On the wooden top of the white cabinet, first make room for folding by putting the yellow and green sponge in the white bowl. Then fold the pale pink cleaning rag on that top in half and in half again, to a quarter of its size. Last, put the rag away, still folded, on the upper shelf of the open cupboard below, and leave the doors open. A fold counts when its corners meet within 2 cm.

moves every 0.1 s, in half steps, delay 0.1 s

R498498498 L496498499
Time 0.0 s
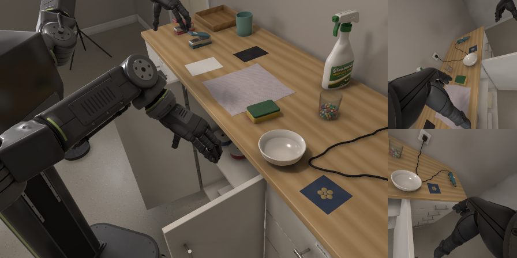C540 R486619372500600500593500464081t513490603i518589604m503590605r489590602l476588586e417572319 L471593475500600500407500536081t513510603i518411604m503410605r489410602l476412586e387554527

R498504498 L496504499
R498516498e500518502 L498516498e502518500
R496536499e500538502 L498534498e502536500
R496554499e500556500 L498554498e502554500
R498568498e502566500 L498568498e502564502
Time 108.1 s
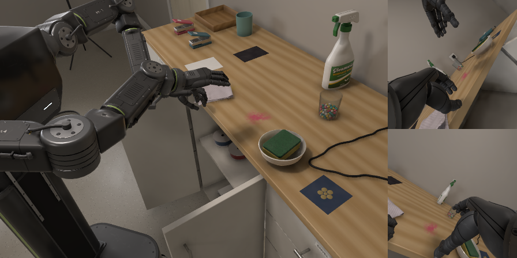C540 R496631445539588528586455523081t513490603i518589604m503590605r489590602l476588586e429596356 L484663470556583499418556512020t513477604i518445605m503444605r490444602l477442592e422591528

L470518505483480495500e478542504
L473512511485482495500e476534504
L478510514489484496500e476528504
L482506513491488495500
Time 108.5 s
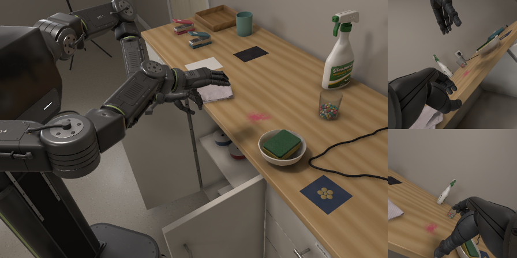C540 R496631445539588528586455523081t513490603i518589604m503590605r489590602l476588586e429596357 L480666470559581496419559498020t513477604i518445605m503444605r490444602l477442592e420597528

L488504510495490497500
L491502506
hold
hold
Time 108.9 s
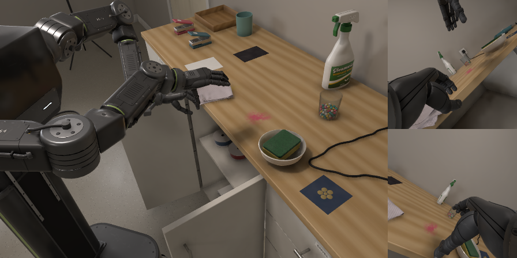C540 R496631445539588528586455523081t513490603i518589604m503590605r489590602l476588586e429596357 L478667472561579497421560491020t513477604i518445605m503444605r490444602l477442592e417599528

hold
hold
L499498492498500498500
L501500484495502493500e482530499
L505500471491502485500e463560496
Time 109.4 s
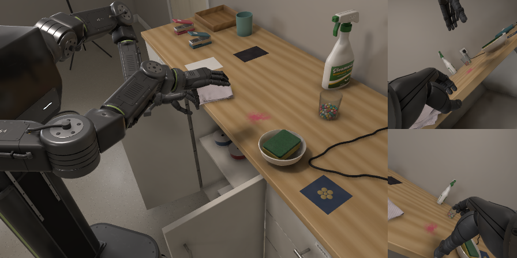C540 R496631445539588528586455523081t513490603i518589604m503590605r489590602l476588586e429596357 L478667472561579497421560491020t513477604i518445605m503444605r490444602l477442592e417600528

L508498466488500478500e440588492
L511498468489494471500e416612484
L509496482492488467500e393626470
L503498506498480464500e372630455
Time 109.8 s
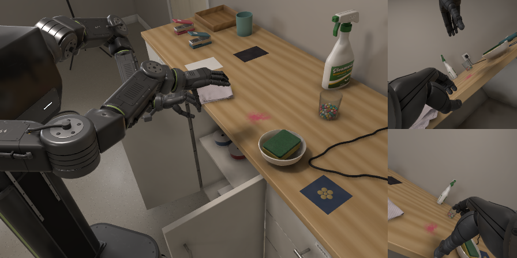C540 R496631445539588528586455523081t513490603i518589604m503590605r489590602l476588586e429596357 L481667466571570493429569486020t513477604i518445605m503444605r490444602l477442592e406615526

L493504532506472464500e356624442
L481512556515466471500e350610429
L468520573524462477500e352592422
L459524580528462485500e367570422
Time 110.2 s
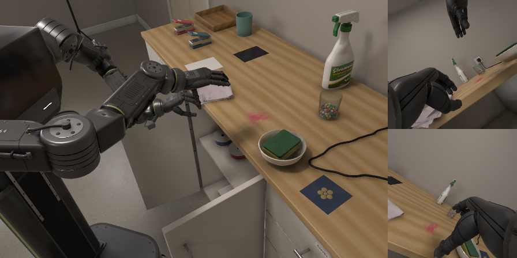C540 R496631445539588528586455523081t513490603i518589604m503590605r489590602l476588586e429596357 L480667471580559505443579480020t513477604i518445605m503444605r490444602l477442592e391629520

L456526573527466491500e390550430
L461522557520474497500e419532445
L474514537514482500500e451518464
Le476510480
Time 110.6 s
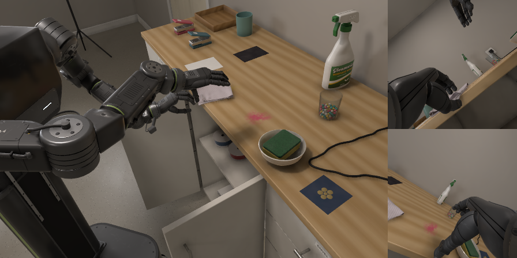C540 R496631445539588528586455523081t513490603i518589604m503590605r489590602l476588586e429596357 L475670482581554525450584482020t513477604i518445605m503444605r490444602l477442592e372638510

L493502507
hold
hold
hold
R493482485498502502500 Lt500504500i500496500m500497500r500497500l500497500
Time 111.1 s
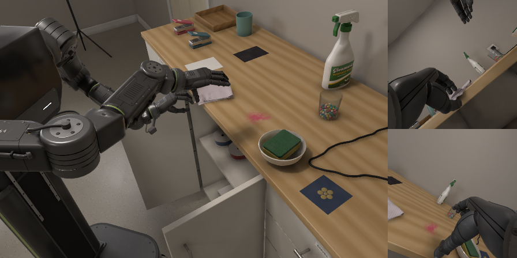C540 R496631445539588528586455523081t513490603i518589604m503590605r489590602l476588586e429596357 L474671484580553529450585482020t513477604i518445605m503444605r490444602l477442592e369639507

R490464467496504503500 Lt500508500i500492500m500492500r500492500l500492500
R485436440495506507500
R482414420492508510500 L500498498i500495500
R479400404490510512500 L506494501
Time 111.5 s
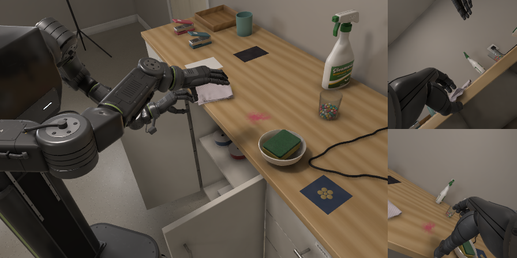C540 R495625440538589526588457521081t513490603i518589604m503590605r489590602l476588586e429591351 L474671484580553529450585482034t513484605i518438605m503437605r490437602l477435592e369639507

R476392397488510512500 L517490503
R476388395488510514500 L526490508
R475386393488510514500 L530490509
R473384393488512514500 L533492513500502498500
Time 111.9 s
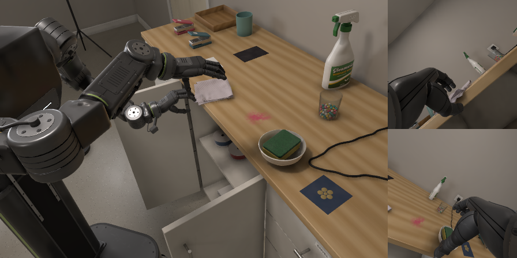C540 R492612426534592520591462519081t513490603i518589604m503590605r489590602l476588586e428581342 L476671485580553529450585482036t513485604i518436605m503436605r490436602l477434592e371640507

R473384391488512514500 L535494512
R473384391488512514500e455404439 L537496512
R475384391488512514500e446392445 L537498512500500500500
R475384391488512514500e438390450 L535498512
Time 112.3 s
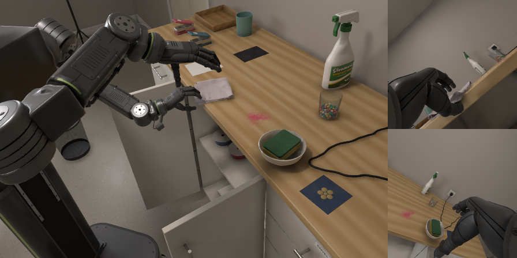C540 R489595410528595513594470515081t513490603i518589604m503590605r489590602l476588586e423569331 L481670486580553528450585482036t513485604i518436605m503436605r490436602l477434592e374640508

R473384393490512514500e432392457 L530498511
R474388397490510514500e431400465 L520496509
R475396405490510512500e431406476 L511496504
R480416422492508510500e444428483
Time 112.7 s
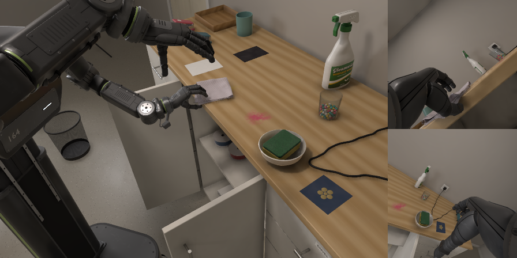C540 R485577392521598505597478511081t513490603i518589604m503590605r489590602l476588586e411549323 L487670488580553528450585482036t513485604i518436605m503436605r490436602l477434592e378641508

R486438442493506507500
R490462465497504505500
hold
hold
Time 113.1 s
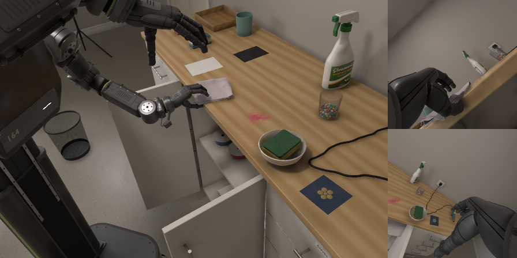C540 R483568383518598502598482508081t513490603i518589604m503590605r489590602l476588586e406543321 L487670489580553528450585482036t513485604i518436605m503436605r490436602l477434592e379641508

hold
hold
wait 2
L498498500t500498500i500501500r500503500l500503500
L498496500500498500500t500493499i500503500m500501500r500506500l500505500
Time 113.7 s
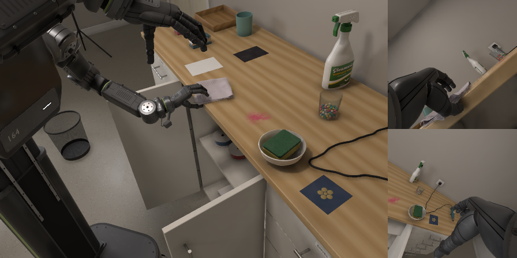C540 R483567383517598501598483508081t513490603i518589604m503590605r489590602l476588586e406543321 L487670488580553528450585482036t513485604i518436605m503436605r490436602l477434592e379641508

Lt500498500i500502500m500502500r500502500l500501500
L496496499t500501500i500505500m500505500r500505500l500504500
L496498499t500502500i500505500r500504500l500505500
L493500497i500505500m500505500r500506500l500504500
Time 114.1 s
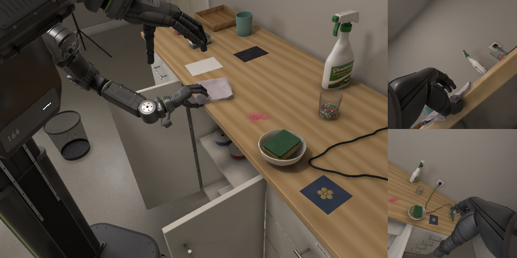C540 R483567383517598501598483508081t513490603i518589604m503590605r489590602l476588586e406543321 L487669489580553529450585482030t513483604i518441605m503440605r490442602l476440592e378641508

Li500505500m500505500r500505500l500505500
L491500497i500505500m500505500r500506500l501506500
Li500505500m500505500
L493500497i500505500m500505500r500505500l500506500
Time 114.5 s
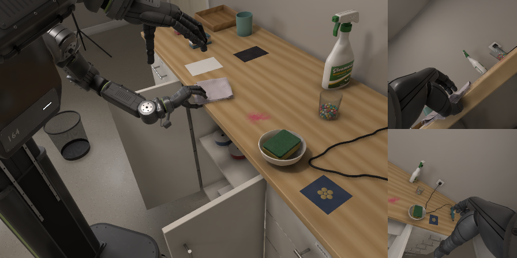C540 R483567383517598501598483508081t513490603i518589604m503590605r489590602l476588586e406543321 L486670488580553529450585482025t513483604i518447605m503445605r490448602l477446592e378642508

L493500497i500505500m500505500
L493500497i500506500m500505500r500505500l500506500
L491502497i500506500m500505500r500506500l500506500
L491502497i500506500m500505500r500506500l500506500
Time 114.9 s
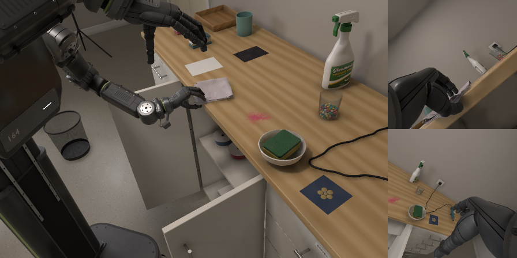C540 R483567383517598501598483508081t513490603i518589604m503590605r489590602l476588586e406543321 L486670488580553529450585482018t513483604i518454606m503452605r489454603l477453592e377641508

Li500506499m500505500r500506500l500506499
Li500506498m500505500r500506499l501505499
Li500505498m500505500
Lm500505500
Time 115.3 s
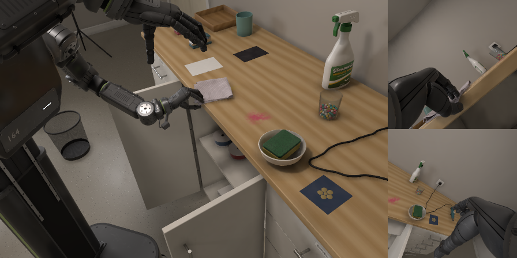C540 R483567383517598501598483508081t513490603i518589604m503590605r489590602l476588586e406543321 L485670488580553529450585482012t513483604i518461604m503458606r489461602l477459591e377641507

Lt500494500i500498501m500501499
Lt500489499i499501500m500502498
R498498498 Lt501486498i499503499m500503498
Li499505498m500504499
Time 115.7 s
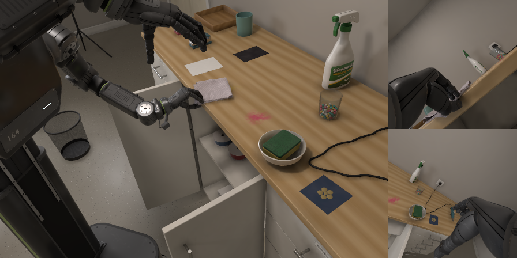C540 R483567383517598501598483508081t513490603i518589604m503590605r489590602l476588586e406543321 L485670488580553529450585482002t513475604i517461604m503458605r489462602l477460591e377641507

Lt500493499m500505499
Li500504498
Lt501494499m501505498
Lt501493498i500505498m501506498
hold
L500492500
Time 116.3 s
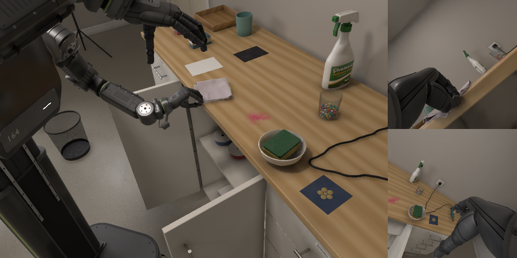C540 R483567383517598501598483508081t513490603i518589604m503590605r489590602l476588586e406543321 L485670488580553529450585482000t513473604i518461604m503459606r489462602l477460591e377641507

L500482502t501492498
L501472504
L499466506500502500500
L492468510500506500500
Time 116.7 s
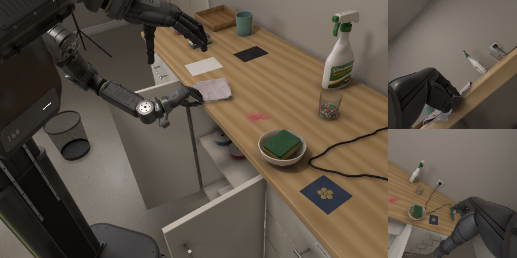C540 R483567383517598501598483508081t513490603i518589604m503590605r489590602l476588586e406543321 L485668488580553529450585482000t513472604i518462604m503462605r489462602l477460591e377640509

L484476515500512500500
L479484518500516500500
L477490520500520500500
L477494520500518498500
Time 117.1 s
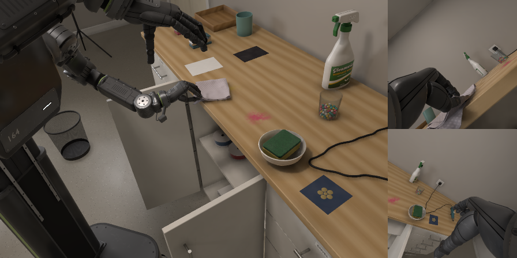C540 R483567383517598501598483508081t513490603i518589604m503590605r489590602l476588586e406543321 L484664491581553524449585485000t513472604i518462604m503462605r489462602l477460591e374635514

L481496518500516498500
L486498511
L491498506500506500500
L494498501
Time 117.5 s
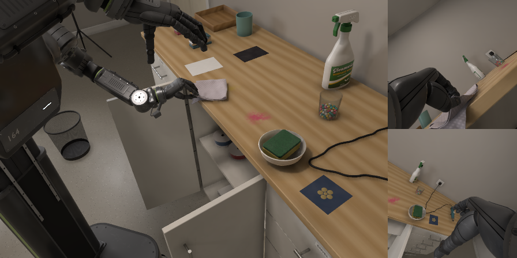C540 R483567383517598501598483508081t513490603i518589604m503590605r489590602l476588586e406543321 L481664493583553518448585488000t513472604i518462604m503462605r489462602l477460591e373630517

hold
hold
hold
L501486506501500504500
L504474513499500508500
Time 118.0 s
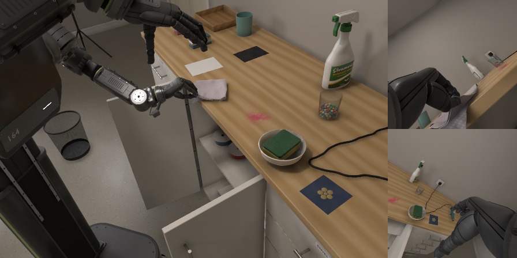C540 R483567383517598501598483508081t513490603i518589604m503590605r489590602l476588586e406543321 L481664493583553517448585489000t513472604i518462604m503462605r489462602l477460591e373629517

L510460523498500513500
L515450528496500515500e512452534
L524446530496500515500e519448537
L528446532497500517500e518456531
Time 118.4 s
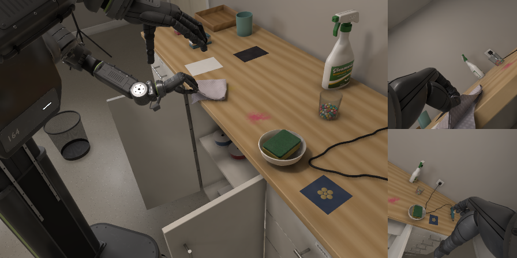C540 R483567383517598501598483508081t513490603i518589604m503590605r489590602l476588586e406543321 L482660496580558517444582488000t513472604i518462604m503462605r489462602l477460591e373625520

L532448533498500514500e514468522
L532450535498500514500e511476516
L532452535498500514500e513478514
L532456533498500513500
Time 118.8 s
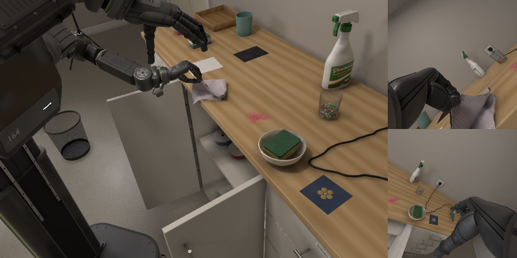C540 R483567383517598501598483508081t513490603i518589604m503590605r489590602l476588586e406543321 L487653501575564515437576487000t513472604i518463604m503462605r489462602l477460591e375619525

L528462530498500511500
L525470524497500509500e523474516
L515478516e516482509
Le509492505
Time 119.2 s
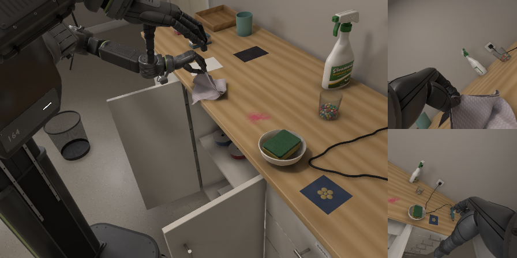C540 R483567383517598501598483508081t513490603i518589604m503590605r489590602l476588586e406543321 L492647506570570514432572486000t513472604i518463604m503462605r489462602l477460591e379614528

hold
hold
hold
hold
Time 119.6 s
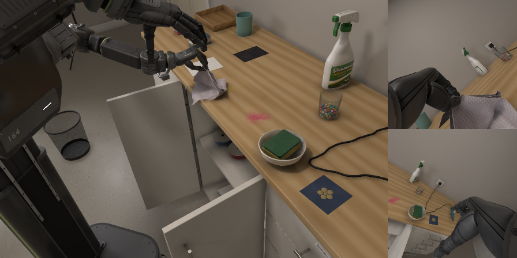C540 R483567383517598501598483508081t513490603i518589604m503590605r489590602l476588586e406543321 L493646507570570514431571486000t513472604i518463604m503462605r489462602l477460591e379614528

hold
L489506494502500498500
L478514490501500496500
L465522484503498491500
L456528481502498487500
L452534478504500485500e440564449
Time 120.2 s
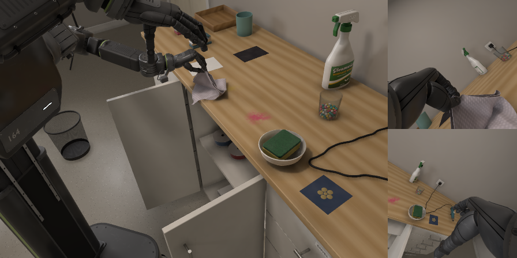C540 R483567383517598501598483508081t513490603i518589604m503590605r489590602l476588586e406543321 L491647506571569515432572486000t513472604i518463604m503462605r489462602l477460591e377616526

L453540476504500485500e439570440
L455544475504500485500
L459544475504500485500
L464544478502500486500
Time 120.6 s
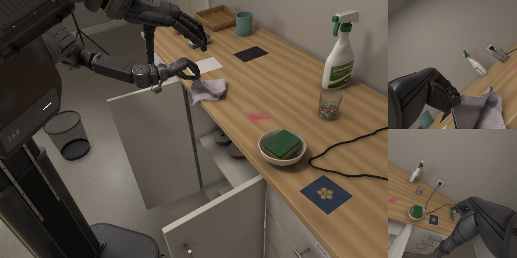C540 R483567383517598501598483508081t513490603i518589604m503590605r489590602l476588586e406543321 L484653503576563516438577487000t513472604i518463604m503462605r489462602l477460591e368626518

L468544479502502487500
L474542480502502487500
L479542483502500489500
L481538485503500491500
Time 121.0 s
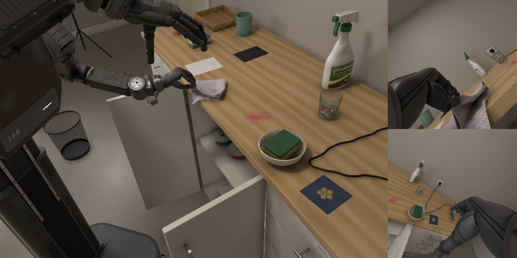C540 R483567383517598501598483508081t513490603i518589604m503590605r489590602l476588586e406543321 L479659500580558517444582488000t513472604i518463604m503462605r489462602l477460591e361634509

L483532487501500492500
L488522490
hold
hold
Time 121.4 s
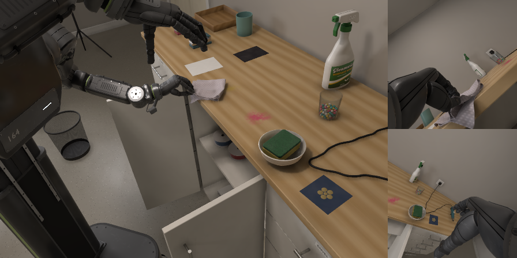C540 R483567383517598501598483508081t513490603i518589604m503590605r489590602l476588586e406543321 L477665498583554518448584489000t513472604i518463604m503463605r489462602l477460591e360636506

hold
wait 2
L496504503
L497512505502502500500
L497518507
